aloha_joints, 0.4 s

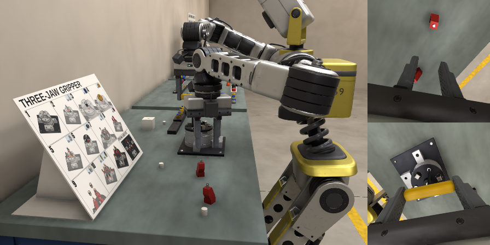R joints 115 12 -95 98 -66 87 6, 364 20 1042, 0 0 -100, 98 -21 0, 79. L joints 116 82 -104 134 -79 96 -20, 296 300 980, 0 0 -100, -95 -30 0, 36. Torso joints 380. Base. Camera 242 1135 1257, 13 -96 -26, -99 -13 0
[2.025, 1.438, -1.818, 2.346, -1.384, 1.672, -0.354, 0.33, 2.005, 0.207, -1.655, 1.709, -1.146, 1.526, 0.111, 0.72, 0.380, 0.000, 0.000, 0.000]

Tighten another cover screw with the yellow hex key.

[2.024, 1.438, -1.818, 2.345, -1.384, 1.672, -0.355, 0.33, 2.020, 0.208, -1.679, 1.716, -1.136, 1.501, 0.308, 0.62, 0.380, 0.000, 0.000, 0.000]
